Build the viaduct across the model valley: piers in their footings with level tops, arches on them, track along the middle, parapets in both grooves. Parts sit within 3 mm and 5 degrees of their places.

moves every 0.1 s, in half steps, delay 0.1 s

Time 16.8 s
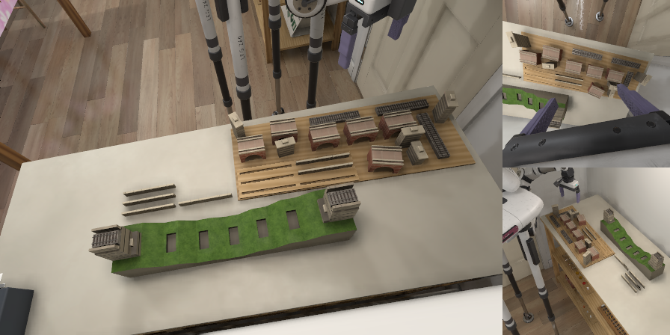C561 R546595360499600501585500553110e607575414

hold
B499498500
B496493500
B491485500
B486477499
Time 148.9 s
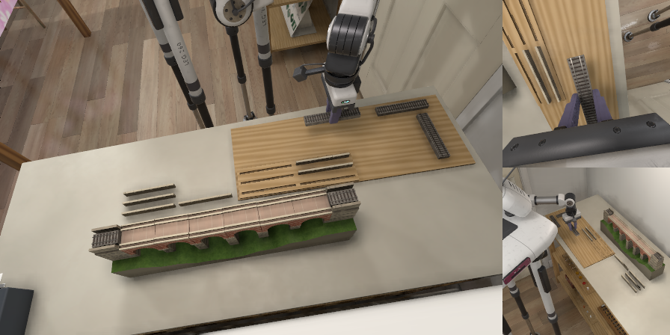C561 R535646361500600500489500599025e563588447

R460456411
R460458411
R458460411
R458460411498498500500
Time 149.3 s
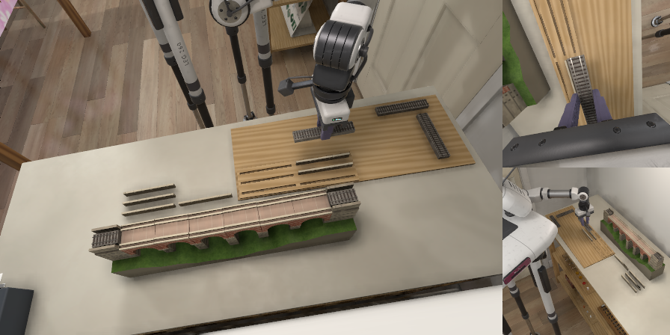C561 R526637343500600501488499599025e561582426

R458460409
R460460409
R460460411
R458462411
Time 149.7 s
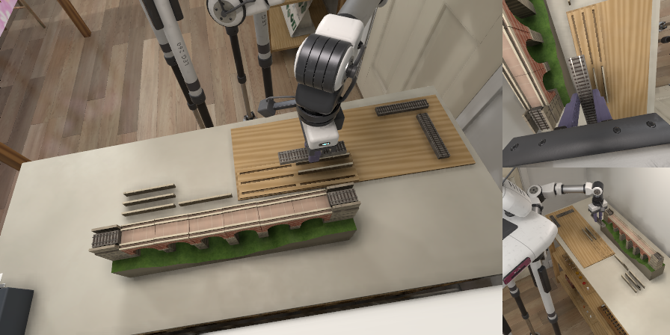C561 R518628324500600501487499599025e555577406

R456466409498498500500
R459480413
R467500424
R475516444
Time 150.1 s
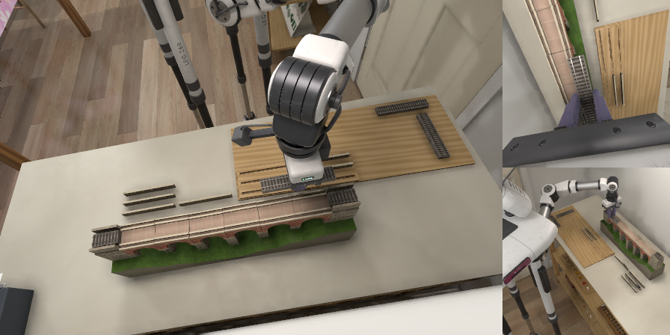C561 R508621305500600501486499599025e544575387

R488526469
R497524488
R500516498
R500508500
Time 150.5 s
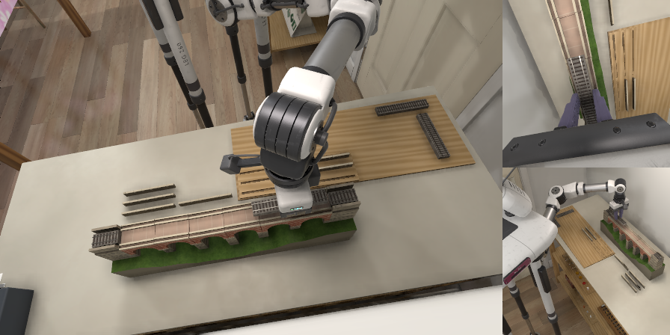C561 R505626297500600500486500599025e539577380

hold
R502502500
hold
hold
hold
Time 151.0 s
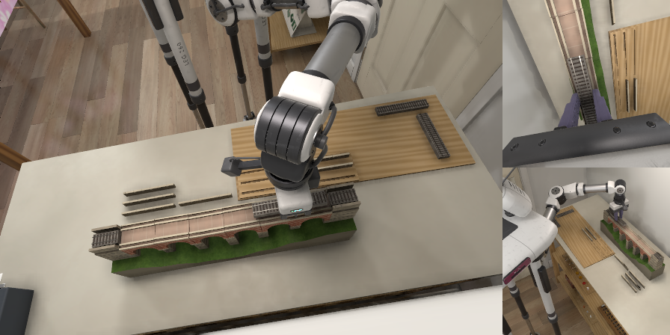C561 R505627297500600500486500599025e540578380

hold
R506504502
R510506503
R510508501
R506510500
R504510500
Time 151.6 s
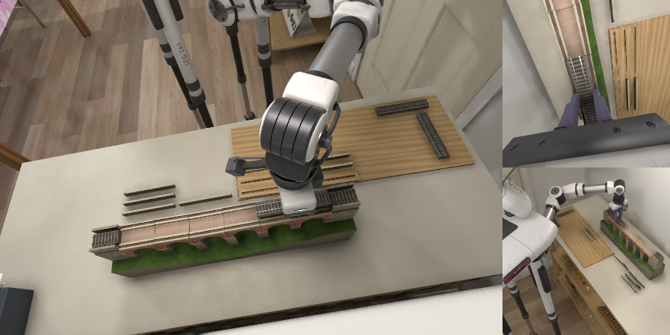C561 R507628298500600500486500599025e541579381

R502508500
R500506500
R498506500
R498506500
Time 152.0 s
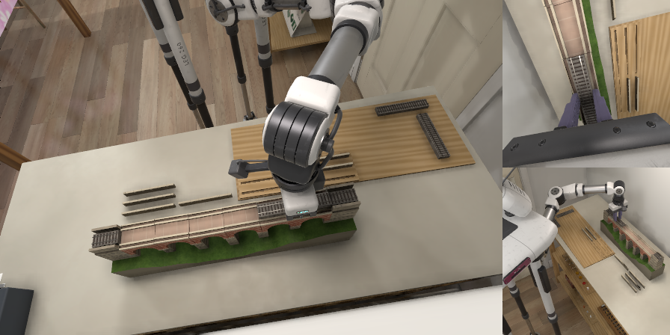C561 R507630298500600500486500599025e541579381

R500506500
R500506500
R500506500
hold
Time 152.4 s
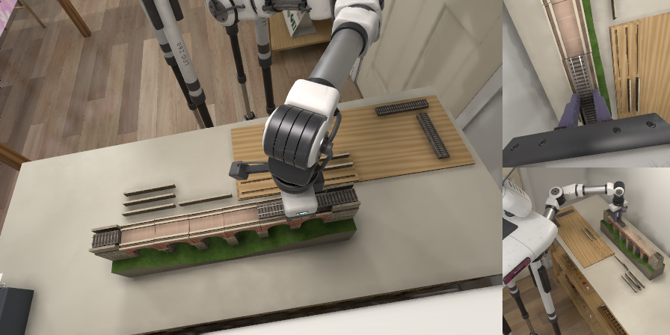C561 R507631298500600500486500599025e541580381

hold
R500502500
hold
hold
R500500500500500500515
R500500500500500500510
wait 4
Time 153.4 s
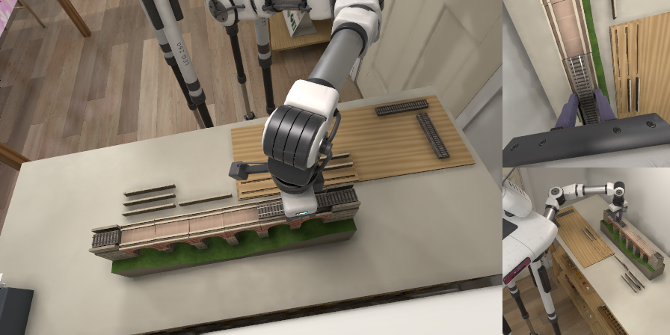C561 R507631298501600500486500599032e541580381

hold
hold
R500490500
R500472502
R511456513
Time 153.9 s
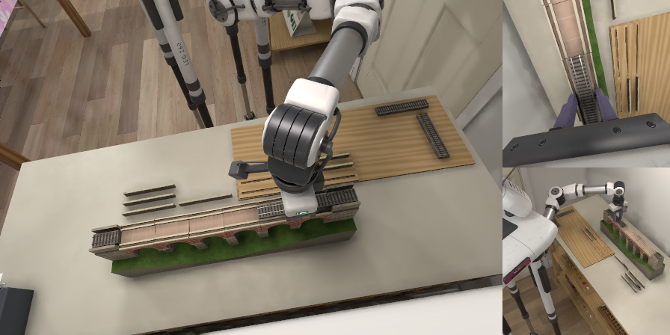C561 R507630298501600500486500599035e541580381

R528448530
R549460551
R564484566
R573506575
